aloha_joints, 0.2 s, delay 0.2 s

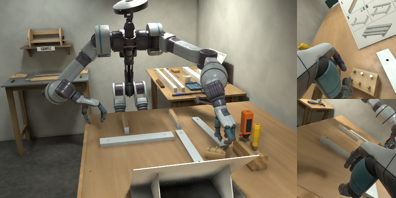R joints 45 47 -14 107 93 -88 -60, 590 -268 874, 0 14 -99, 1 99 14, 50, tips 22 22 153, 30 93 155, 6 93 154. L joints 103 33 -84 53 57 -53 45, 1019 329 873, 0 0 -100, -97 -25 0, 11, tips 24 -35 133, 26 -79 135, 8 -55 93. Torso joints 453. Base. Camera 2153 -198 1496, -94 15 -31, 16 99 -3
[1.790, 0.570, -1.471, 0.925, 0.986, -0.933, 0.789, 0.09, 0.024, -0.035, 0.133, 0.026, -0.079, 0.135, 0.008, -0.055, 0.093, 0.783, 0.815, -0.241, 1.866, 1.624, -1.542, -1.046, 0.42, 0.022, 0.022, 0.153, 0.030, 0.093, 0.155, 0.006, 0.093, 0.154, 0.453, 0.000, 0.000, 0.000]

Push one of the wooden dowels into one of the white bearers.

[1.781, 0.567, -1.469, 0.918, 0.983, -0.923, 0.788, 0.05, 0.025, -0.040, 0.132, 0.027, -0.074, 0.134, 0.008, -0.054, 0.090, 0.783, 0.815, -0.241, 1.866, 1.623, -1.542, -1.045, 0.42, 0.022, 0.022, 0.153, 0.030, 0.093, 0.154, 0.006, 0.093, 0.154, 0.453, 0.000, 0.000, 0.000]
